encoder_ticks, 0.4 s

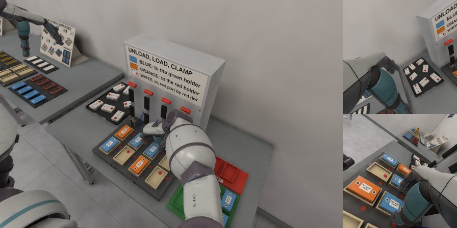R joints -4 121 39 113 143 -54 -63, 630 -236 66, 0 0 -100, 1 100 0, 62, tips 21 17 153, 30 99 155, 6 100 154. L joints 155 57 -57 112 95 -115 55, 556 271 441, 0 0 -100, -100 0 0, 119, tips 21 14 152, 30 -130 154, 6 -130 154. Torso joints 255. Base. Camera 224 -557 795, 62 35 -70, 54 -84 6
2003,3428,2497,3330,3675,1429,1330,62,21,17,153,30,99,155,6,100,154,3817,2695,1398,3320,3129,736,2670,119,21,14,152,30,-130,154,6,-130,154,255,0,0,2048

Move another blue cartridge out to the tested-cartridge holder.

1974,3424,2489,3339,3657,1459,1319,48,21,25,153,30,91,155,6,91,154,3817,2696,1398,3320,3130,736,2670,119,21,14,152,30,-130,154,6,-130,154,255,0,0,2048
